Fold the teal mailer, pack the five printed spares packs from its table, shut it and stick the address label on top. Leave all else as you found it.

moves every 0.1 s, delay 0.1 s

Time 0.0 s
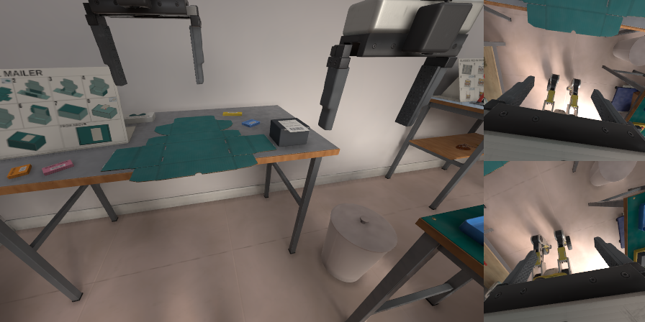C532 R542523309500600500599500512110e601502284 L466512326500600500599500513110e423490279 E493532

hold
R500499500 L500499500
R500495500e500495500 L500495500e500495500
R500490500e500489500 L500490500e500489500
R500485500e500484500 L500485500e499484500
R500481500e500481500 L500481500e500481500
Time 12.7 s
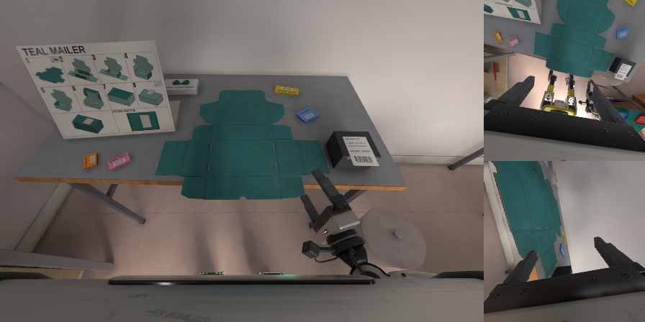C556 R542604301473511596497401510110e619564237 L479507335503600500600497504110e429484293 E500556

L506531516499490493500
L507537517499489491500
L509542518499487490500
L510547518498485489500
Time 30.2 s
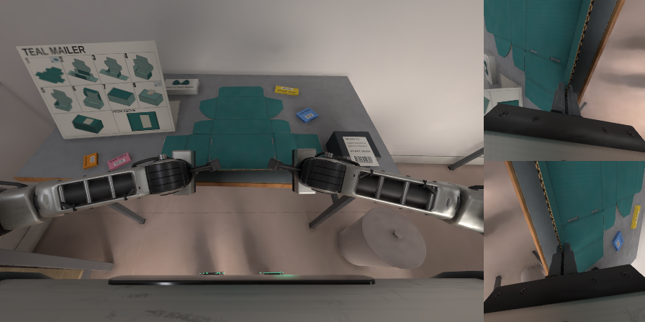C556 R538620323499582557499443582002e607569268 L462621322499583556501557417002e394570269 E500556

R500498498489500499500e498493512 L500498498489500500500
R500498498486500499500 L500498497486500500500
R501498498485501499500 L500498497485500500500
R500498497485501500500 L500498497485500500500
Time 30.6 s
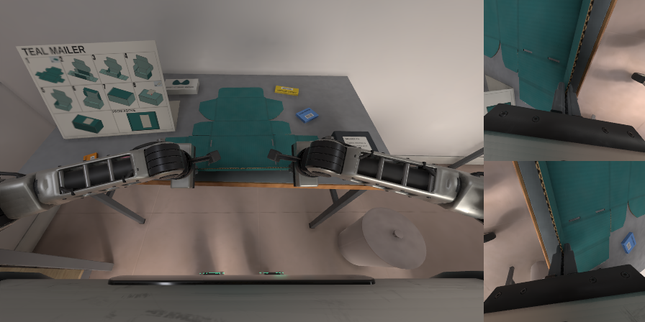C556 R538619323499591542498458591002e606566272 L462620321499591542501542409002e394568272 E500556

R500498497485500499500 L500499497485500500500
R500499498485500499500 L500499497484500500500
R500499498485500499500 L500499497484500500500
R500499498485500499500 L500500497484500500500
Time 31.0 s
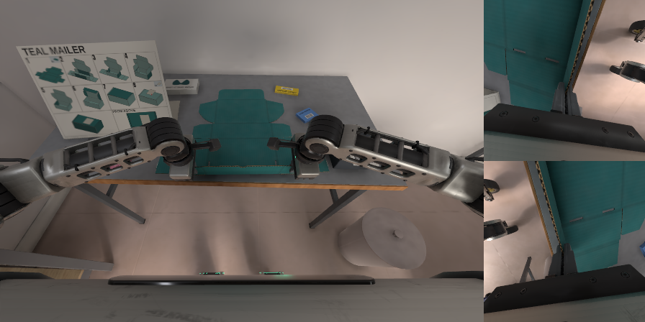C556 R538618321499598520498480598002e603565277 L462619320500598520501520402002e397566277 E500556

R500500497485500499500 L500500497485500500500
R500500498485501499500 L500500497485500500500
R500501498485501499500 L500501498484500500500
R500501498485500499500 L500501498484500500500
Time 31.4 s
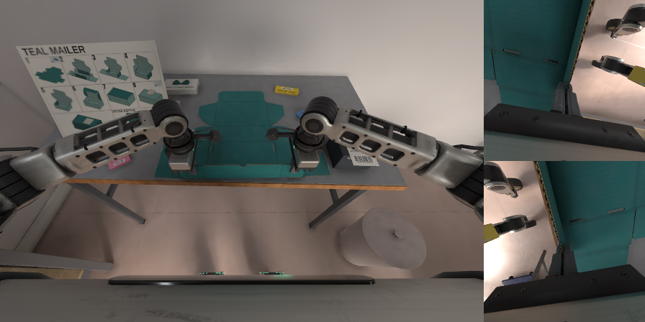C556 R538618320500600498499502600002e599564282 L462619319500600498501498400002e400566281 E500556

R500501497485499499500 L500501498484500500500
R500501497485500499500 L500501498485500500500
R500502498485500499500 L501502498485500500500
R500503498485500499500 L501502497485500500500
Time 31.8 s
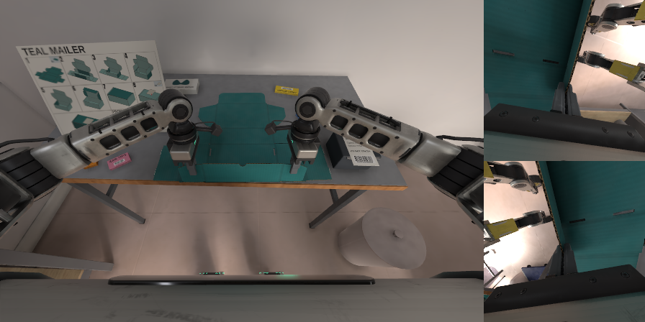C556 R538618319500597476499524597002e594564286 L462619318500597476501476403002e405566285 E500556

R500503497485500499500 L501503497485500500500e513495512
R500503496485500499500e485496512 L500503497485500500500e513491514
R500503496485499499500e486492513 L500503497484500500500e514491514
R500504497485499499500e485492514 L500504497485500500500e516493513
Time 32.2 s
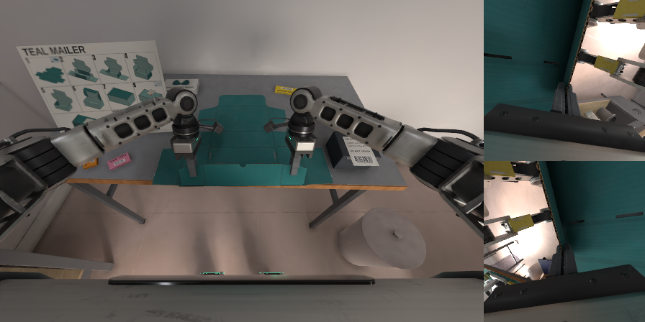C556 R538619318500589455499545589002e588564290 L462620317501589454501454411002e410564290 E500556

R500504497485500499500e483493513 L500504497485500500500e517494512
R500504496485500499500e481494512 L500504497485500500500e519495512
R500505496485499499500e478496512 L500505497485499501500e521496511
R501505497485499499500e475497511 L500505496485499501500e524498510
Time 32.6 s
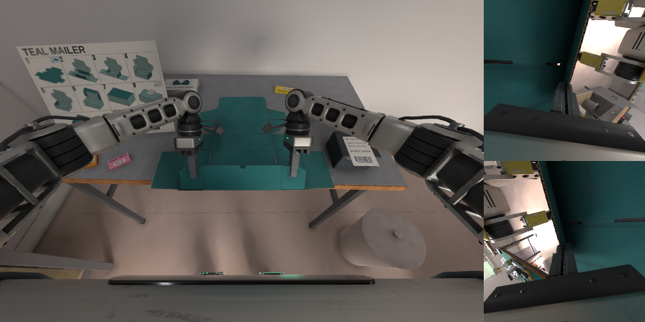C556 R538621317500576436499564576002e581561296 L462621316501576435500435424002e418561295 E500556

R500505496485499499500 L500506496485500500500e527499509
R500506495486499499500e471500508 L499506496486500500500
R500505495488498499500 L499506496488500500500
R500506495490498500500 L500506495489501499500
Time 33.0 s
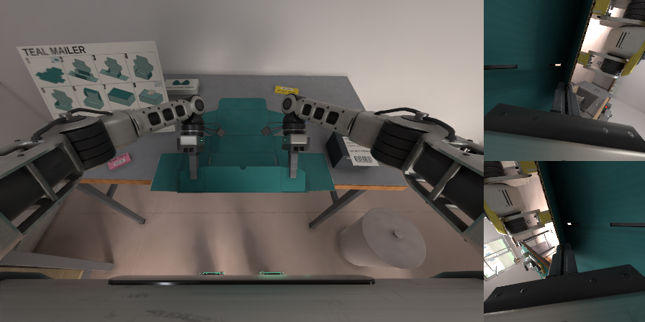C556 R538622316500563422501578563003e571560300 L462623316501563422503423437002e428560300 E500556

R500506495492497501500 L500506494
hold
R500506495
hold
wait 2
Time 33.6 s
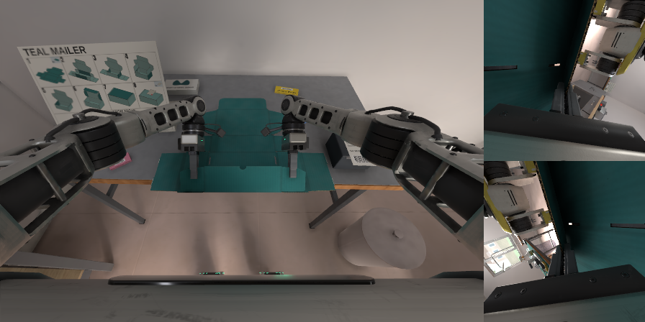C556 R538622316500559420501580559004e566560301 L462622316501560420503420440003e432561300 E500556

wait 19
R500505494499497501500 L499506494498502498500
R500504493502497501500e513498498 L499505493501502498500
R500502492506497501500 L499503492505501499500e478497496
R500500491509497501500 L499501491508501499500
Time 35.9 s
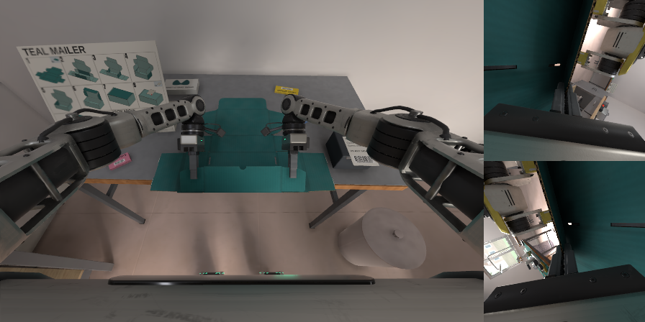C556 R538622316500563422501578563003e570559301 L462622315501563422503422437003e429561299 E500556

R501498492511498501500 L499500492511501499500
R501497494512498501500 L499499493512501499500
R501497495513499500500 L499498494513500500500
R501497496514500500500 L499498495514500501500
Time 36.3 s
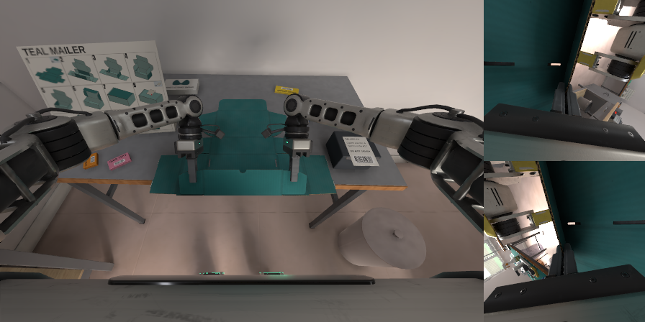C556 R538621313501574433499567574002e582557298 L462622312501574433501433426002e417558297 E500556

R501497496515500500500 L499498495514500501500
R500497496514500500500 L499498495514500500500
R500497495514500500500 L499498494514500500500
R500497495514500500500 L500498495514500500500
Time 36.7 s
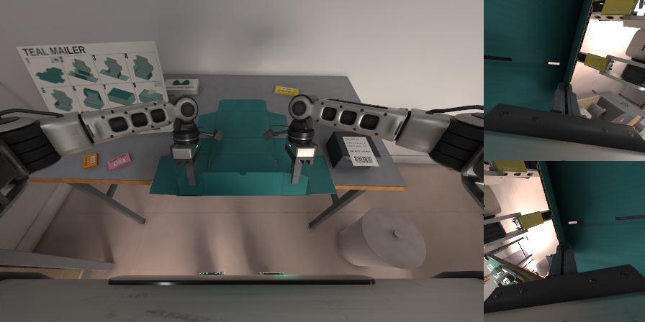C556 R538620311501586450499550586002e591554294 L462620310501586450501450414002e407556293 E500556

R501498495514500500500 L500498495514500500500
R501498495514500500500 L500498495514500501500e486492493
R501499494514500500500 L499499495514500501500
R501499494514500500500 L499499495514500501500
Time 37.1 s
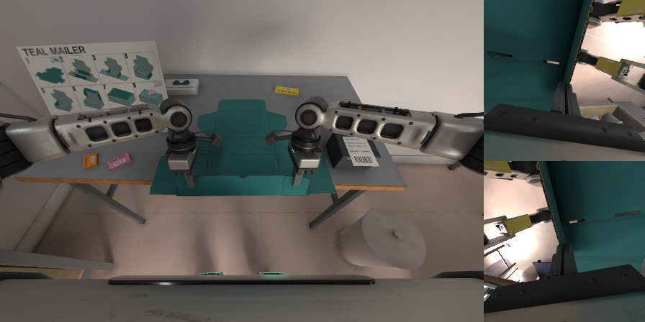C556 R538619308501595469499531595002e599552290 L462619308501595469501469405002e400553289 E500556

R500500495514500500500 L499499494513500501500
R500500495514500500500 L499499494513501501500
R501501495514500500500 L500500494514501501500
R501501495514500500500e509497493 L500501494514500501500
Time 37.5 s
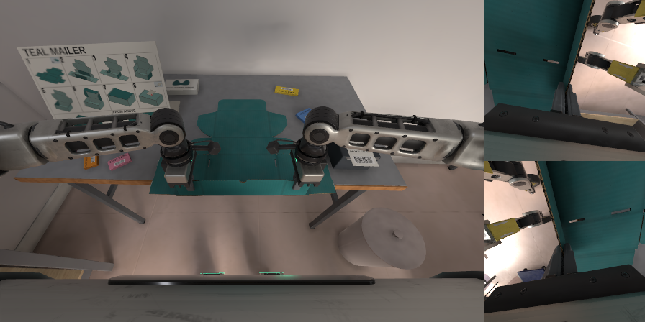C556 R538618306500599490499510599002e604551285 L462619306500599490501490401002e395552285 E500556

R500501494513500500500 L500501494513500501500
R500501495513500500500 L500501494512500501500
R500502495511499500500 L500501495510500501500
R500501496508499500500 L500501497508500501500
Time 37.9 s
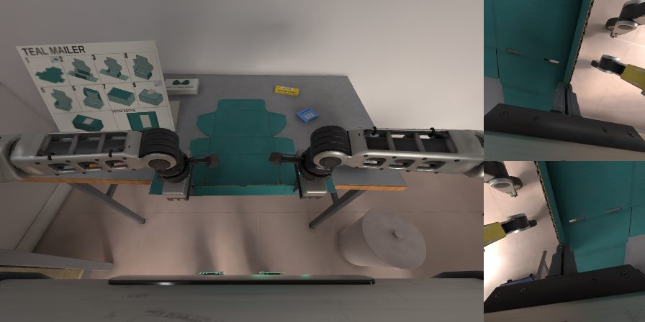C556 R538618304500599511499489599002e607550282 L462618303500599510501510401002e392553282 E500556

hold
R500501499
hold
R500501500500500500500
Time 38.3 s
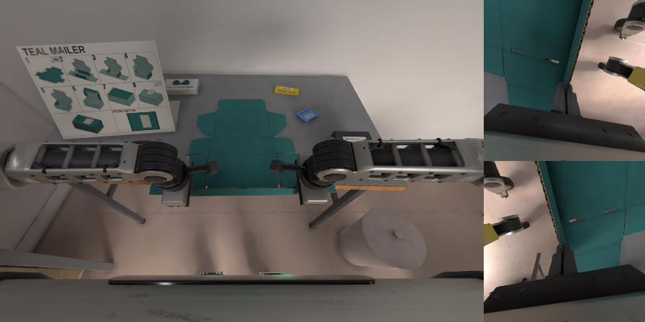C556 R538618303500598518498482598002e608551281 L462619302500598518501518402002e392553281 E500556

hold
hold
R500501500500500500514 L500500500500500500514
R500501500500500500510 L500500500500500500510
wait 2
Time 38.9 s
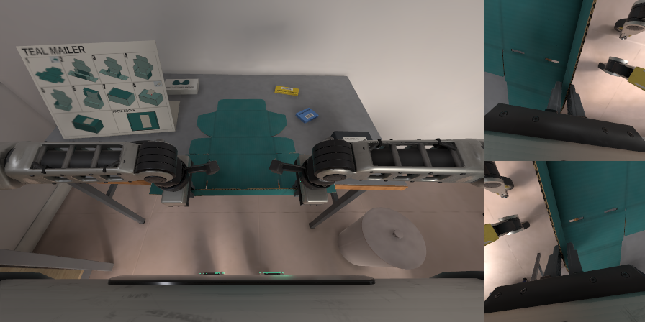C556 R538618303500598518499482598012e608551281 L462619302500598518501518402012e392553281 E500556

R500500500500500500518 L500500500500500501518
hold
hold
hold
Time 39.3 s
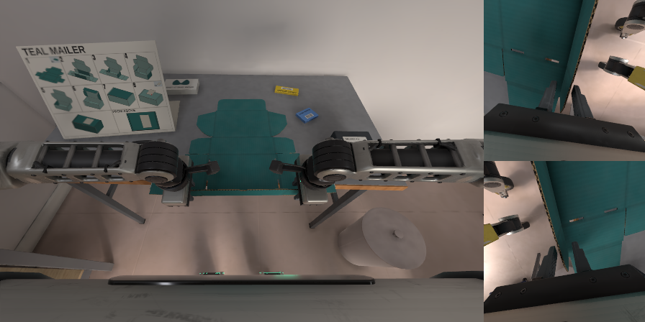C556 R538618303500598518498482598030e608551281 L462619302499598518501518402030e392554281 E500556

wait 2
R500500500501500500492 L500501499501500499492
R499500500502500501500 L499501499502499499500
R499501499502500501492
L500500499501500499492
R500500500500500500493 L500500500
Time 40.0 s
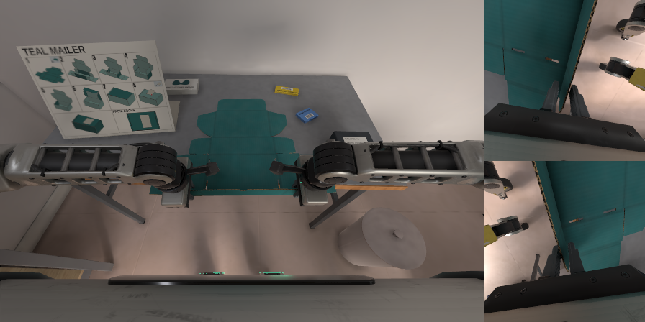C556 R538618303499598520499480598016e608551280 L462619302500598519502519402022e391554281 E500556

L499500500500500500494
R500500501500500500497
L500500500500500500497
R500500500500500500497
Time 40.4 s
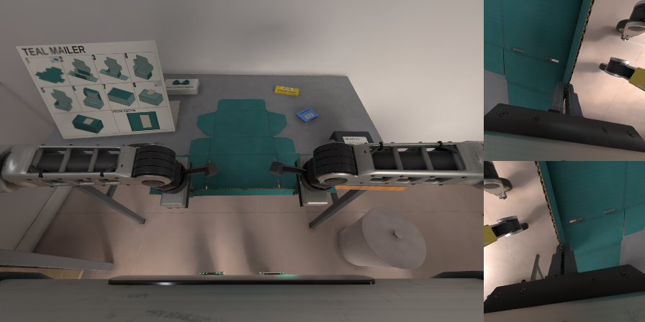C556 R538618303499598520499480598003e608551280 L462619302500598520502520402006e391554280 E500556

hold
hold
L500500500500500500497
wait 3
R500500501500496499500 L500500501500503501500
R500500502500492498500 L500500502500508502500
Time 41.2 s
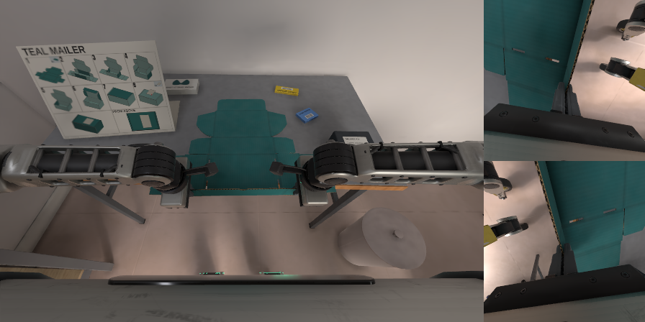C556 R538618303499598520498480598002e608551280 L462619302500598520502520402002e391554280 E500556

R500500504500488497500 L500499504500512503500
R499500504500485497500 L501499505500515503500
R499500505500483496500 L501499505500517504500
R499500505500482496500 L502499505500518504500e503492507
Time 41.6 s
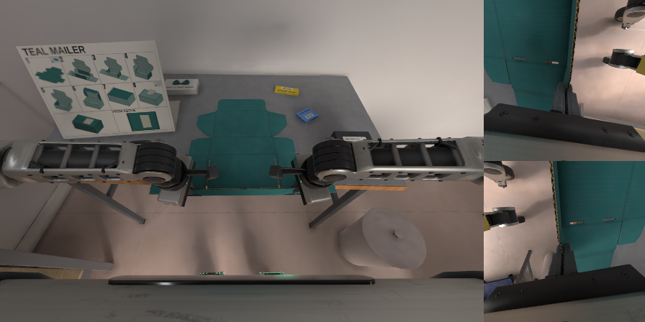C556 R538618305499598520479480596002e608550281 L462618304500598520482520404002e391552281 E500556

R499500505500483496500 L502499505500517504500
R498500505500483496500 L502500505500517504500
R498500504500483496500 L502500504500517504500
R497500504501483496500 L502499504500517504500
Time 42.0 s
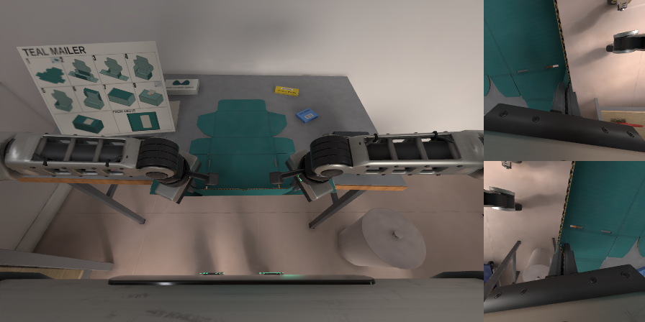C556 R537618307499598520454482587002e607548283 L463618306500598520457518411002e392550284 E500556

R497499504501483496500 L502499504500517504500
R497499504500483496500 L503499503500517504500
R496499504500483496500 L503499503500517504500
R496499504500483496500 L503500503500517504500
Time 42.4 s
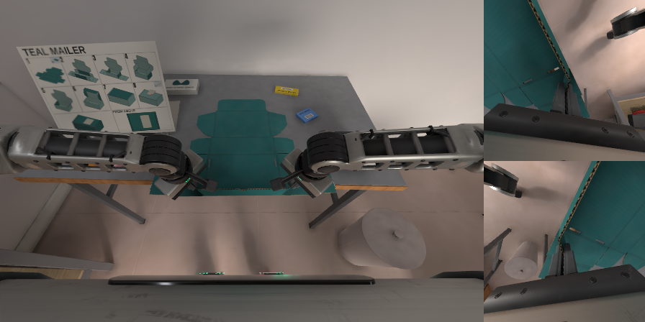C556 R536618308499598520433485572002e606547286 L464618307500598520435515425002e394548286 E500556

R496499503500483496500 L504500504500517503500
R496500503500483496500 L504500504500517503500
R496500503501483497500 L505499503500517504500
R496499503501483497500 L505499503500517504500
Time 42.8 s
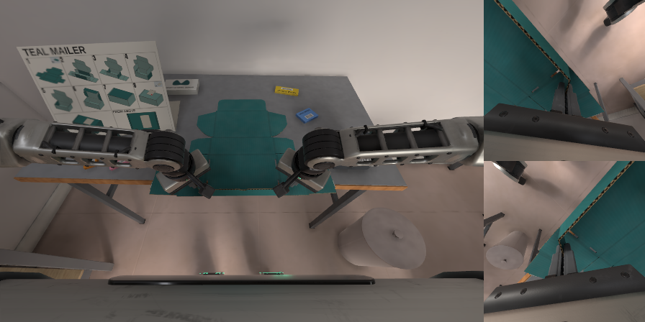C556 R534617309500598520416489553002e604545288 L465618309500598519418511444002e395546288 E500556

R496499503501483496500e494493508 L505499502500517503500
R495500503500483496500 L505500502500517503500e505493507
R495500502500483497500 L505500501500517503500
R495500501500483497500 L506500501500517503500
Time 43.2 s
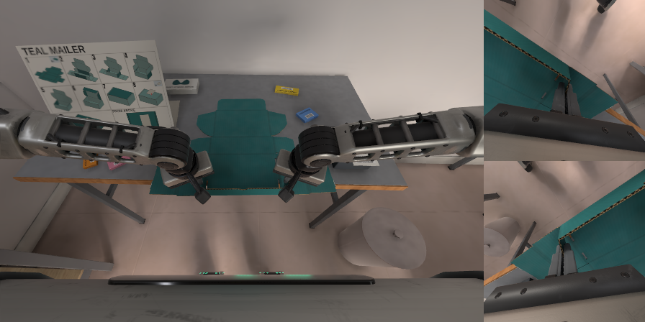C556 R532617311500598520405494530002e602542291 L467617309500598520406507467002e398544291 E500556

R494500500500483497500 L506500501500517503500
R494500501500483497500 L506500501500517503500
R494500500500483497500 L506500501500517503500
R494500500500483497500 L506500501500517503500
